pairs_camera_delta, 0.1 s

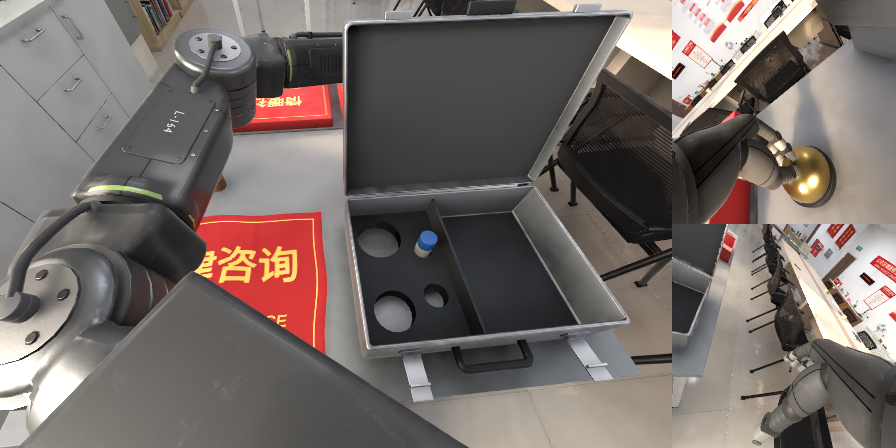R 537 154 146, 0 57 82, 50 -71 50, 81, tips 13 -10 103, 18 89 104, 3 89 105, -11 90 102, -24 88 86. L 173 -219 642, 1 57 82, -97 22 -14, 4, tips 13 -28 104, 20 -43 105, 5 -45 105, -8 -34 53, -18 -33 48. Base. Head 30 55. Camera 1240, 0 -57 -82

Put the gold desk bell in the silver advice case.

R: position x=+0 y=+0 z=+0 rotation rx=+0.0 ry=+0.0 rz=+0.0 | L: position x=+0 y=+0 z=+0 rotation rx=-0.1 ry=-0.1 rz=+0.0 grip=-4 thumb thumb_x=+0 thumb_y=-14 thumb_z=-5 index index_x=-1 index_y=+4 index_z=-2 middle middle_x=+0 middle_y=+6 middle_z=-3 ring ring_x=+0 ring_y=+0 ring_z=-2 little little_x=+0 little_y=+0 little_z=-1 | base forward=+0 left=+0 turn_left=+0.0 | head pan=-0.1 tilt=+0.0
